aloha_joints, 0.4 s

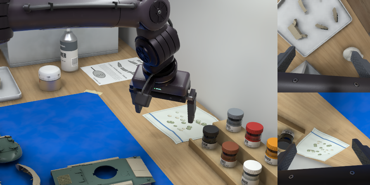R joints 60 97 -69 62 -62 20 61, 392 -727 96, 42 1 -91, -1 100 0, 110. L joints 135 -14 -136 78 -38 53 -171, 506 -79 191, 0 0 -100, 0 100 0, 110. Torso joints 674. Camera -461 -957 581, 85 29 -45, 34 -94 3
[2.354, -0.239, -2.366, 1.369, -0.670, 0.920, -2.980, 1.00, 1.046, 1.685, -1.204, 1.079, -1.078, 0.354, 1.061, 1.00, 0.674]

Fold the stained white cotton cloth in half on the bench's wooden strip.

[2.354, -0.239, -2.365, 1.370, -0.670, 0.919, -2.980, 1.00, 1.033, 1.513, -1.182, 0.815, -1.061, 0.397, 0.916, 0.66, 0.674]
